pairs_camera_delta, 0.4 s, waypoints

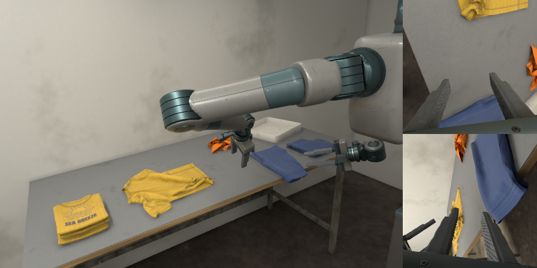R 477 114 1246, -84 17 51, 29 94 17, 40. L 164 104 1212, 6 59 80, -46 -70 55, 70. Base. Camera 665, -8 -94 -34

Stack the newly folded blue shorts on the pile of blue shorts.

R: position x=+59 y=+9 z=+27 rotation rx=-5.4 ry=+15.2 rz=+3.8 | L: position x=+0 y=+0 z=+0 | base forward=+0 left=+0 turn_left=+0.0
